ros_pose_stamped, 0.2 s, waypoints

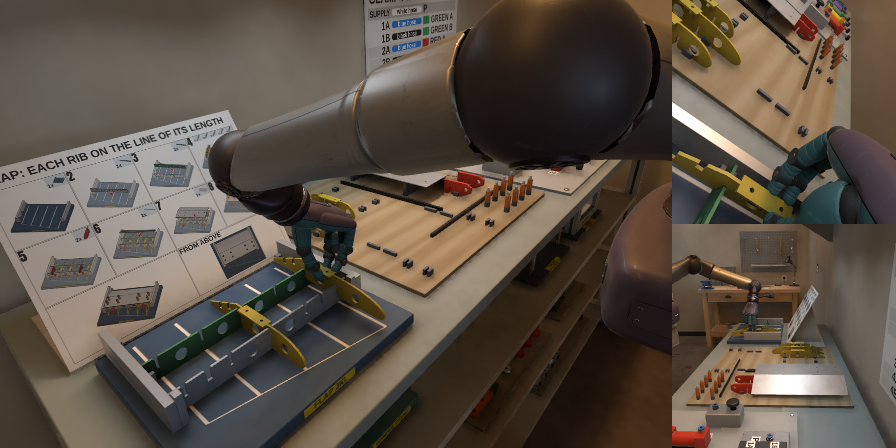R 502 200 75, -5 -2 -100, -4 -100 2, 12, tips 15 32 124, 24 58 126, 6 59 126, -10 43 56, -22 41 51. Base. Camera 76 590 444, 63 -62 -46, -72 -69 -7
pose: {position: {x: 0.5021, y: 0.2003, z: 0.0749}, orientation: {x: 1.000, y: -0.019, z: -0.023, w: 0.009}}
gripper: {position: 0.0117}
thumb: {thumb_x: 0.0151, thumb_y: 0.0318, thumb_z: 0.1245}
index: {index_x: 0.0244, index_y: 0.0581, index_z: 0.1257}
middle: {middle_x: 0.0058, middle_y: 0.0589, middle_z: 0.1256}
ring: {ring_x: -0.0104, ring_y: 0.0432, ring_z: 0.0556}
little: {little_x: -0.0217, little_y: 0.0415, little_z: 0.0509}
base: {forward: 0.0000, left: 0.0000, turn_left: 0.000}

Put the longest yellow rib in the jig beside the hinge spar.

pose: {position: {x: 0.5021, y: 0.2003, z: 0.0769}, orientation: {x: 1.000, y: -0.019, z: -0.018, w: 0.004}}
gripper: {position: 0.0191}
thumb: {thumb_x: 0.0149, thumb_y: 0.0276, thumb_z: 0.1248}
index: {index_x: 0.0245, index_y: 0.0624, index_z: 0.1261}
middle: {middle_x: 0.0060, middle_y: 0.0631, middle_z: 0.1258}
ring: {ring_x: -0.0107, ring_y: 0.0436, ring_z: 0.0553}
little: {little_x: -0.0213, little_y: 0.0414, little_z: 0.0509}
base: {forward: 0.0004, left: 0.0001, turn_left: 0.001}
